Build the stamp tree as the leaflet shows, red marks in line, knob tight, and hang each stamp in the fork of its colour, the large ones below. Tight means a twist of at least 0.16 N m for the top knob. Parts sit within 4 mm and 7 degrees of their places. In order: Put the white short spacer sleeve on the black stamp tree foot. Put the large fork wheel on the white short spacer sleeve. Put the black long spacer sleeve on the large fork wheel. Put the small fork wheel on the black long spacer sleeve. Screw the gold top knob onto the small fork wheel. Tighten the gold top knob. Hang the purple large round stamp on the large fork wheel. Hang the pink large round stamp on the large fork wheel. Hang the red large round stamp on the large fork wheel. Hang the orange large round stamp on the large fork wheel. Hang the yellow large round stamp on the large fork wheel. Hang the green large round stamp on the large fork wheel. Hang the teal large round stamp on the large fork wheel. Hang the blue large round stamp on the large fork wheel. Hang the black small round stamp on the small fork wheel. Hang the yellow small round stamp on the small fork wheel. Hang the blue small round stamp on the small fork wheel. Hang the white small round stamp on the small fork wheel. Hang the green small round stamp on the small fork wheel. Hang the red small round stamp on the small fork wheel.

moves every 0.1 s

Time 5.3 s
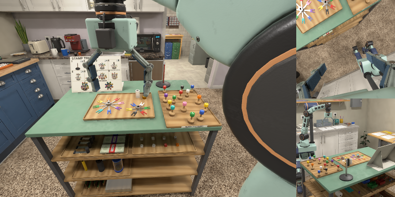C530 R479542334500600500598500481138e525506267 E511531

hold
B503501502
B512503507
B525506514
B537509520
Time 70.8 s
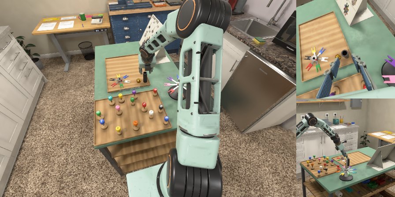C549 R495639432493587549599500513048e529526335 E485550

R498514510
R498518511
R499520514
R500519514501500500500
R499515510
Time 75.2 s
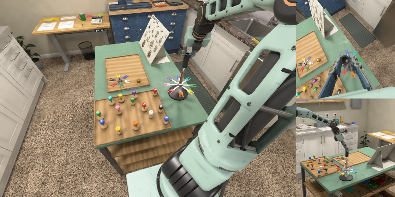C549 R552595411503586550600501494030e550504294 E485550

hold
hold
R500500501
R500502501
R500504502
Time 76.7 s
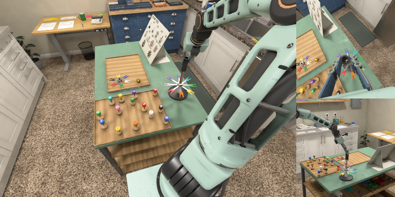C549 R552602411502587549600501493030e551506297 E485550

R500505500
R500505501
R500505500
R500505500
R500505500
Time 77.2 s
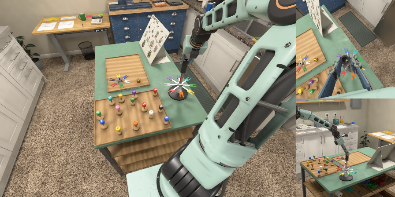C549 R552605411502587549600501494030e552506298 E485550

R500505500
R500505500
R500505500
R500506500
R500506500
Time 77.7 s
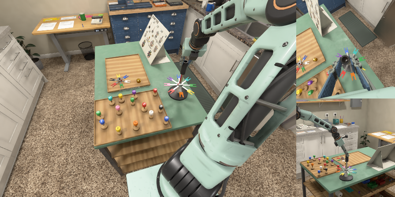C549 R552608411502587549600501493030e552507299 E485550

R500506500
R501505499
R501505499
R500505500
R499506500
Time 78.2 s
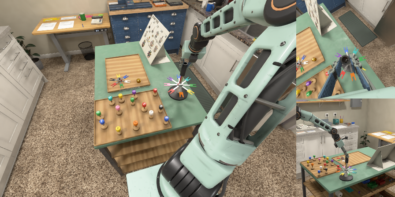C549 R552611411502587549600501493030e553508300 E485550

R500506499
hold
hold
hold
R500501500
R500503501
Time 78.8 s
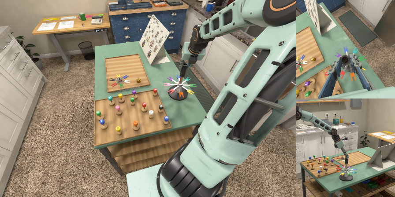C549 R552613411502587549600501493030e553508301 E485550

R499505501
R500505500
R501505499
R501505499
R500505500
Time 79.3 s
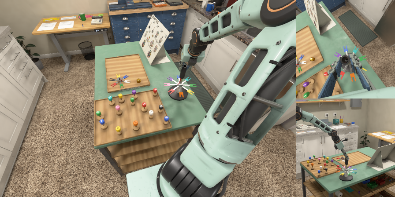C549 R552616411502587549600501493030e553508302 E485550

R499505500
R499505501
R500505501
R500505501
R500505500
